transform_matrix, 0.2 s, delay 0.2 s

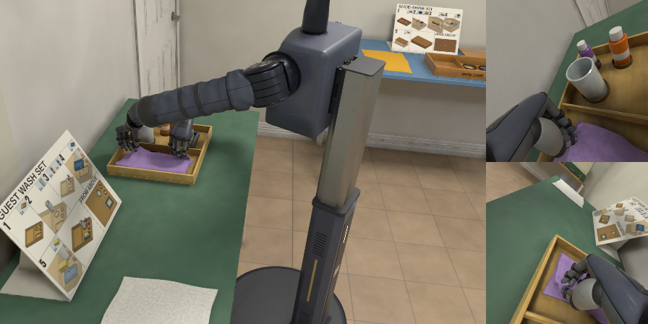R 482 29 47, 0 0 -100, -29 96 0, 2, tips 14 48 121, 21 64 125, 4 68 125, -12 61 121, -28 63 109. L 667 113 47, 0 0 -100, -93 35 0, 0, tips 16 -30 124, 20 -45 124, 4 -45 125, -13 -47 121, -28 -49 109. Base. Camera -427 1195 975, 41 -73 -54, -85 -52 6
right matrix: -0.957 -0.291 0.001 0.482 -0.291 0.957 0.004 0.029 -0.002 0.004 -1.000 0.047; gripper: 0.002; thumb: 0.014 0.048 0.121; index: 0.021 0.064 0.125; middle: 0.004 0.068 0.125; ring: -0.012 0.061 0.121; little: -0.028 0.063 0.109
left matrix: -0.355 -0.935 -0.001 0.667 -0.935 0.355 0.001 0.113 0.000 0.002 -1.000 0.047; gripper: 0.000; thumb: 0.016 -0.030 0.124; index: 0.020 -0.045 0.124; middle: 0.004 -0.045 0.125; ring: -0.013 -0.047 0.121; little: -0.028 -0.049 0.109
base: 0.000 0.000 0.000

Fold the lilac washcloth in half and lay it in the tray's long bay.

right matrix: -0.956 -0.292 0.002 0.481 -0.292 0.956 0.002 0.030 -0.002 0.001 -1.000 0.048; gripper: 0.000; thumb: 0.017 0.062 0.115; index: 0.021 0.052 0.122; middle: 0.005 0.063 0.123; ring: -0.012 0.062 0.122
left matrix: -0.354 -0.935 0.001 0.667 -0.935 0.354 0.000 0.114 0.000 -0.001 -1.000 0.047; thumb: 0.017 -0.054 0.116; index: 0.019 -0.035 0.119; middle: 0.005 -0.041 0.122; ring: -0.012 -0.047 0.122
